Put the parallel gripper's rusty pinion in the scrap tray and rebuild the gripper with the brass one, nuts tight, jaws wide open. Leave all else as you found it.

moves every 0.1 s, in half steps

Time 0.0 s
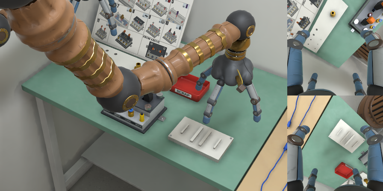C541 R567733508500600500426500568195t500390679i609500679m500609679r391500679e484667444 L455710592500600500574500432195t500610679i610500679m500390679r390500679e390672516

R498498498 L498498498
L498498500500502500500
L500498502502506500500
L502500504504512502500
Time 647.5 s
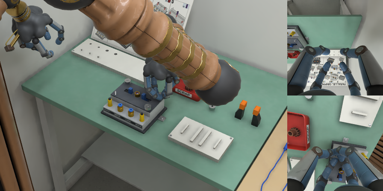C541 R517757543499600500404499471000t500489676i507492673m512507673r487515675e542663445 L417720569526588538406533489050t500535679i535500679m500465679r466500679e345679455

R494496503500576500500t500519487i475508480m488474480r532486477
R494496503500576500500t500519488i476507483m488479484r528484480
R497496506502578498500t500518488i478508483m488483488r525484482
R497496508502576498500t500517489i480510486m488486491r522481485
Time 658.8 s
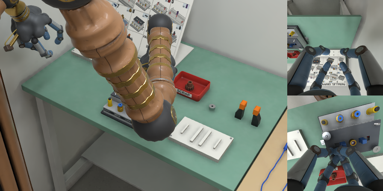C541 R513756543498600500511500599005t500484677i510495676m513509675r502507669e506687439 L416720570527588538406533488050t500535679i535500679m500465679r466500679e346679455

R516504495500578498500t500523485i470505476m487471477r519493484
R510506497498576498500t500516489i474505481m487476483r516494488
R510506497498576498500t500511493i479506486m486483489r511495493e476508504
R510504497500576498500t500507496i485506491m486490494r506495498e478506500
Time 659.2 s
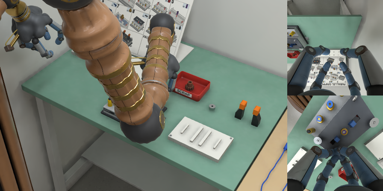C541 R514755543498600501564501577000t500488675i510493675m515505672r502504669e499689440 L417720570527588538406533488050t500535679i535500679m500465679r466500679e346679455

R512504497500576496500t500493504i506507504m485509507r484496510e478506500
R514506497500578496500t500498501i499507500m484503504r491496506e480506502
R513506495500578498500m484504504
R502500496500476500500t500504498i494508497m485503503r494498504
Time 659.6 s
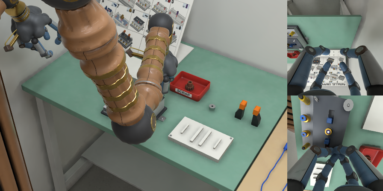C541 R514755543499600502596500529000t500484677i513491677m515503671r500502670e494690440 L417721570527588538406533488050t500535679i535500679m500465679r466500679e346679455

Rt500505498i493509497m485502503r495498504
Rt500505498i492508496m486499501r498498502
Rt500505497i491507495m487497500r500498500
Rt500506497i490507494m487496499r501498500
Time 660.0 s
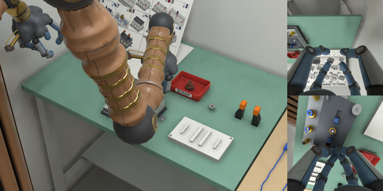C541 R514754543498600502585500552000t500486677i512493677m513506673r498502672e495690440 L417720570526588538406533488050t500535679i535500679m500465679r466500679e346679455

Rt500506496i489507493m487495498r502498499
R503506494498504500500t500507496i488507493m487494497r503498498
R503506494498508500500t500507496i487507493m487492497r504498498
R503504492498510500500t500508495i486507491m487492496r505498497
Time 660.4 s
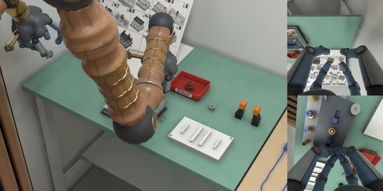C541 R514755543498600502587500550000t500486676i511493676m513505672r498502672e495690440 L417720570527588538406533488050t500535679i535500679m500465679r466500679e346679455

R503504492498512500500t500509495i485507491m487491496r506498496
R503504494498514498500i484507490m487490495r507498496
R503504494500514498500t500510494i483507489m487489494r508498495
R503504492500514500500i482507488m487488493r509498494
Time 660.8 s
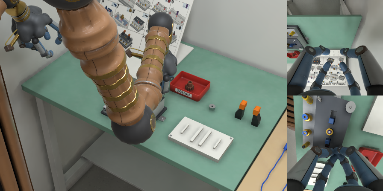C541 R513755543499600502592500540000t500487676i511493676m513505672r499502672e493690440 L417720570527588538406533488050t500535679i535500679m500465679r466500679e346679455

R503504492498514500500t500511493i481507487m487487492r510498493
R505504494498514500500t500499503i503507503m487509507r487498508
R504504496498514500500t500501500i495507498m488502503r496498503
R502506496500514500500t500509495i485507491m488492496r506498497
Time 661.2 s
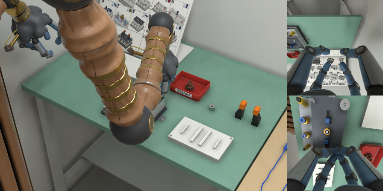C541 R514754543499600502595501530001t500486678i513493678m511506673r497502673e493690440 L417720569527588538406533488050t500535679i535500679m500465679r466500679e346679455

R500508496500514500500t500501500i501504501m496508505r491498505
R500508496498514500500m495509506r490498506e504498500
R500508496498514500500t500500501r490498505e506498501
R502510496498514500500m493510507r490498505
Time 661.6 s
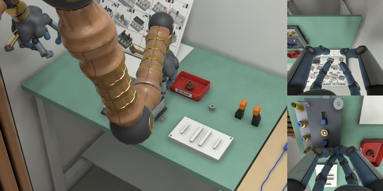C541 R514754543499600502598501518002t500485679i514494679m509507674r494502674e493690440 L417720570527588538406533488050t500535679i535500679m500465679r466500679e346679455

R502510496500514498500m492512508r489497506
R501508494500514498500m491514508r488497507
R501510494498514500500m489516509r487497508
R503510494498514500500m488517509r486497508
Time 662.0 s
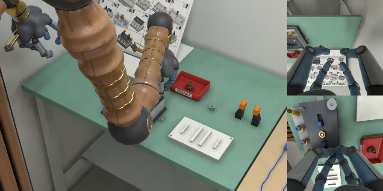C541 R514754543500600502600500507002t500486679i515494680m509507675r493502675e492691440 L417720570527588538406533488050t500535679i535500679m500465679r466500679e346679455

R503510494498514500500i499504499m486518509r485496508
R503512492498514500500m485519509r484495508
R503512492500514500500i498504499m484521510r483495508
R501512492500514500500m482522510r482495509
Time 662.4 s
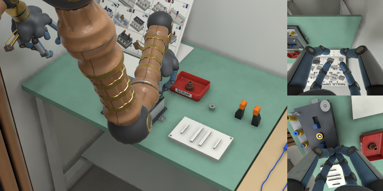C541 R514753544500600503600500496002t500486679i516496679m507507675r491502676e491691440 L417720570527588538406533488050t500535679i535500679m500465679r466500679e346679455

R501514490498516500500m481523510r482494509
R503514490498516502500i498504499m480524510r482494508
R499516492498514502500m485518507r486497507
R499516492498514500500m486519507r486497507
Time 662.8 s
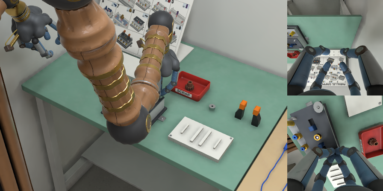C541 R514753544500600503599500485007t500486679i515499679m498513678r488499678e491691441 L417720570527588538406533488050t500535679i535500679m500465679r466500679e346679455

R497518492498512500500r486498506
R497518492498510502500r485498506
R497516490498508502500m490518507
Rr501501500
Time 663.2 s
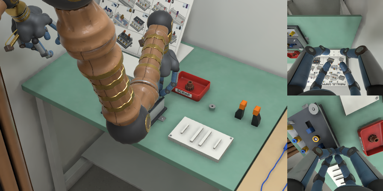C541 R514753544501600502597499477007t500486679i515500679m498513678r475497684e490691441 L417720570527588538406533488050t500535679i535500679m500465679r466500679e346679455

R497516492i498501499m490518507r509502496
Ri497501499r511502495
Rm491519507
R497514492t500495500i502501499m491524507r499501498
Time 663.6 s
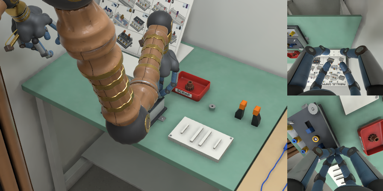C541 R514753544501600502597499476007t500486679i515500680m498513678r485499679e490691441 L417720570527588538406533488050t500535679i535500679m500465679r466500679e346679455

R497510492t500490500i509501498m491531506r491501499
R497504492500496502500t500489500i511501498m492534506r490500500
R501500494500492502500t500493500i510500500m493533506r492500501
R502496498500486502500i504499501m504502499
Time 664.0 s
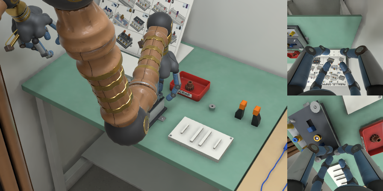C541 R514754543500600502598500479049t500475679i525501678m491544683r476500679e490691440 L417720570527588538406533488050t500535679i535500679m500465679r466500679e346679455

R502494500500476500500m508485496
R500496502500468500500m508481496
R500496502500466500500
R500498500500464500500m502494498e518494500
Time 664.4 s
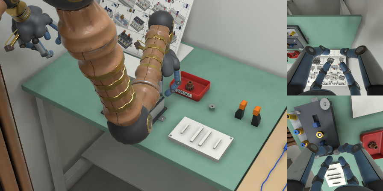C541 R514753543500600502600500500034t500475679i526500678m499528680r475500679e491691441 L417720570526588538406533488050t500535679i535500679m500465679r466500679e346679455

R500500500500464500500
R502500498500466500500
R502500500500466500500m500499500
R500500500500466500500
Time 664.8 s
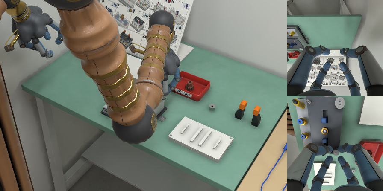C541 R515753543500600502596500527031t500475679i526500678m500526679r475500679e494690441 L417720569526588538406533488050t500535679i535500679m500465679r466500679e346678455

R500498500500466502500
R500498498500464502500
R502500498500464500500
R500500500500466500500
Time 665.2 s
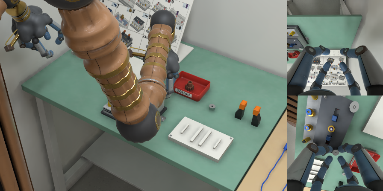C541 R515753544499600501587501550031t500475679i526500678m500525679r475500679e497689441 L417720570526588538406533488050t500535679i535500679m500465679r466500679e345678455

R500498500500468500500e518496500
R500498498500470500500e516496497
R500498498500476500500e512496499
R496500498500486500500e508498501
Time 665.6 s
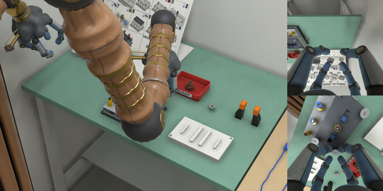C541 R515753544499600501571500570031t500475679i526500678m500525679r475500679e500688441 L417720570526588538406533488050t500535679i535500679m500465679r466500679e345678455

R498500498500494500500
hold
hold
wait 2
R500502500
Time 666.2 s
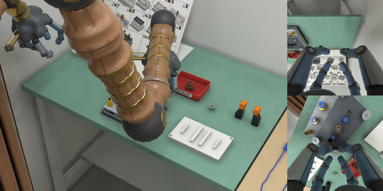C541 R515753544499600501569501572031t500475679i526500678m500525679r475500679e500688441 L417720570526588538406533488050t500535679i535500679m500465679r466500679e346679455

R500504500500500498500
R500506498
R498510498
R498510498
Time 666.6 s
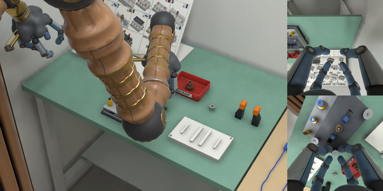C541 R515754544499600501569500572031t500475679i526500678m500525679r475500679e500688441 L417720570526588538406533488050t500535679i535500679m500465679r466500679e346679455

R498506498
R500504498
hold
hold
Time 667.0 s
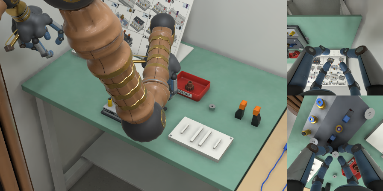C541 R515756544499600501569500572031t500475679i526500678m500525679r475500679e500689441 L417720570526588538406533488050t500535679i535500679m500465679r466500679e346679455

hold
Rt500505500i495500500m500495500r506500500
Rt500511500i490500500m500489500r511500500
Rt500509500i491500500m500492500r505500499
Rt500506496i490500495m500490494r511500494
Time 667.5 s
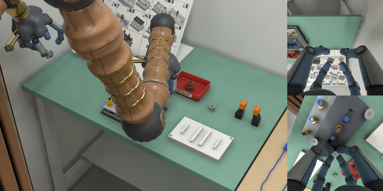C541 R515756544499600501569500572016t500482680i519500679m500519680r482500679e500689441 L417720569526588538406533488050t500535679i535500679m500465679r466500679e346679455

Rt500514489i479500485m500478484r523500484
Rt500521484i468500475m500467475r533500476
Rt500522485i467501475m500467476r533500475
Rt500521486i468501477m501468477
R498494498
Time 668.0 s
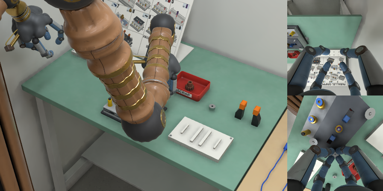C541 R515757544499600501569500572012t500484676i517499676m499516676r484500677e500689441 L417720570526588538406533488050t500535679i535500679m500465679r466500679e346679455

hold
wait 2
R498494498500502500500
R498494498500506500500
R498494498500512500500
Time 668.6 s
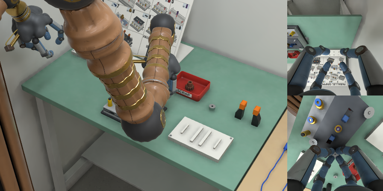C541 R515757544499600500571500570012t500484676i517499676m499516676r484501677e499689441 L417720570526588538406533488050t500535679i535500679m500465679r466500679e345679455

R498494498500516500500
R498494498500518500500i468502477m501469477r533498476
R498494500500520500500
R498494500500520498500
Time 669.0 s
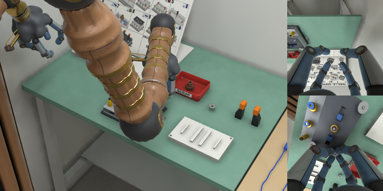C541 R516757544499600500581500559012t500484676i517497676m502516676r485502676e498689441 L417720569526588538406533488050t500535679i535500679m500465679r466500679e345679455

R498494500500520498500i468505476r532495476
R498494500500520500500
R498494500502520500500i468507476m496469477r532493476
R498494500502520500500
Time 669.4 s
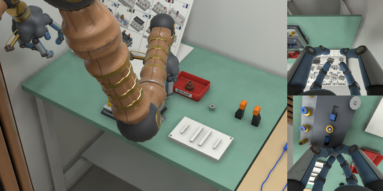C541 R515757544500600500588500548012t500484676i517495676m503516676r485504676e497689441 L417720569526588538406533488050t500535679i535500679m500465679r466500679e345679455

R498494500500522500500i468509476r532491476
R498494500500522500500i468511476m494469477
R498494500500520500500m493469478r531489477
R500494500500518498500i468513476m491469478r532488477
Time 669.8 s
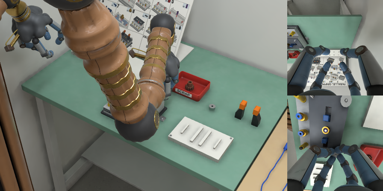C541 R515757544500600500595501533011t500485676i517494676m505516676r485504676e496690442 L417720569526588538406533488050t500535679i535500679m500465679r466500679e345679455

R500494502502514498500r532487476
R500494502502510500500t501520487i468515476m490469478r532487476
R500494502500508500500t501520487m489469477r532488475
R500494502500508500500t501519487i468516475m488468476
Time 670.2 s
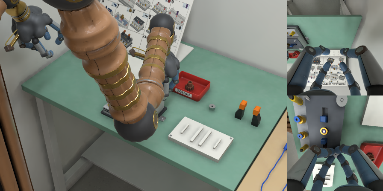C541 R515757544500600500596500527011t500485676i517494676m506516676r485500676e495690442 L417720569526588538406533488050t500535679i535500679m500465679r466500679e346679455

R500494502502510500500
R498498500500498500500
Rt501519487i468518475m486468476r533491474
Rt501518488m486467476
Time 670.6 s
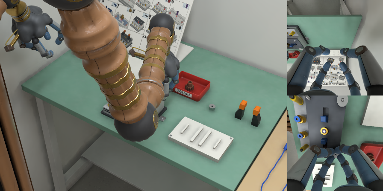C541 R515757544500600499596500528011t500485676i516495676m505516676r485499676e495690442 L417720569526588538406533488050t500535679i535500679m500465679r466500679e346679455

Rt501518487m486467475
Rt502518488i468519476m485467476r534491474
Rt501513492i474509483m490475484r525496483
Rt500504498i493504496m497492496r508498496
Rt500499500i501500500m500501500r499500500
Rt500499500i501501500
Rt500499499i501501499m499501499r499499499
R500500498t500500499
hold
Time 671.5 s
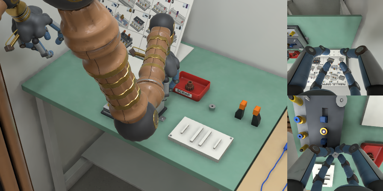C541 R515757544500600499596500527017t500482676i519494676m506519677r482500677e495690442 L417720570526588538406533488050t500535679i535500679m500465679r466500679e346679455

hold
R498496498i499501500
R498494498r502499499
R500490498i499501500m499499500
R500486498i499501500
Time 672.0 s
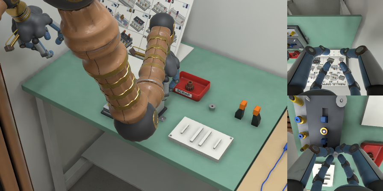C541 R515756544500600500596500527017t500482676i520495677m506519677r482499677e495690442 L417720570526588538406533488050t500535679i535500679m500465679r466500679e346679455

R500482498t500501499
R500478498r502500500
R498478498t500498501i501502501m498502501r497501501
R498486496t500496503i503503502m497503502r495501502
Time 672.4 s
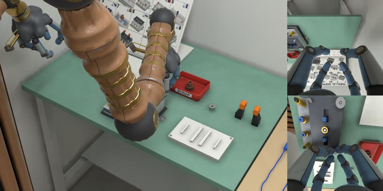C541 R515751544500600500596500527016t500483675i519496677m505518677r483499676e495690442 L417720570526588538406533488050t500535679i535500679m500465679r466500679e346679455

Rt500495503i503503502m496504502r495501502
Ri503502501r496500502
Rt500498501i502502501m498502501r498500501
hold
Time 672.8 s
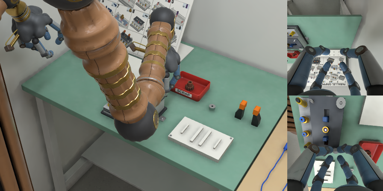C541 R515751543500600499596500527025t500478679i523500679m500522679r478500679e495690442 L417720570526588538406533488050t500535679i535500679m500465679r466500679e346679455

Rt500499500
Rt500499500m500501500r499500500
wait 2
R502496498500496500500t500496500i504500500m500504500r496500500
R506492499500492500500t500494500i506500500m500506500r494500500
R510488499500484500500m500505500
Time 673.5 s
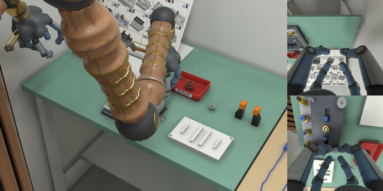C541 R516750543500600499595501530033t500473679i526500679m500526679r474500678e496689442 L417720570526588538406533488050t500535679i535500679m500465679r466500679e346679455

R514486497502478500500
R522486498502472500500
R528490499500470500500
R536492497500468500500
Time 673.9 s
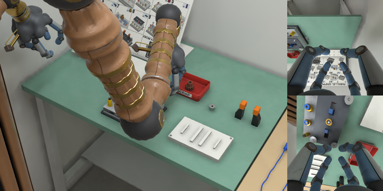C541 R521748544500600500587500549038t500471679i529500679m500529679r471500679e500688442 L417720569526588538406533488050t500535679i535500679m500465679r466500679e346679455

R542496498500468500500e538486502
R546498498500468500500e544484502
R546498500500468500500
R546498500500468500500
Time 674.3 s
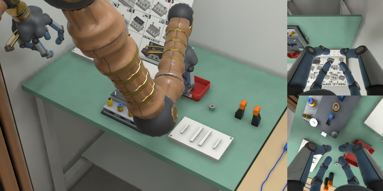C541 R529748544500600500575500567038t500471679i529500679m500529679r471500679e508685443 L417720570526588538406533488050t500535679i535500679m500465679r466500679e346679455

R544498498500468500500
R542500498500468500500
R544500498502468500500
R544498500502468500500
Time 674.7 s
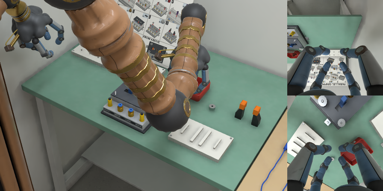C541 R539748544500600500556500583038t500471679i529500679m500529679r471500679e515682443 L417720569526588538406533488050t500535679i535500679m500465679r466500679e345679455

R544500500500468500500
R544500500500468500500
R544500498500470500500
R544498498500470500500e540476504
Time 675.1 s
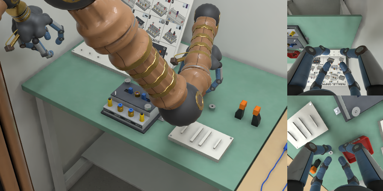C541 R551748544499600499531501595038t500471679i529500679m500529679r471500679e523678444 L417720569526588538406533488050t500535679i535500679m500465679r466500679e345679455

R542500500502468500500e540474504
R542508500502468498500
R538520502500468498500
R530532501500468500500
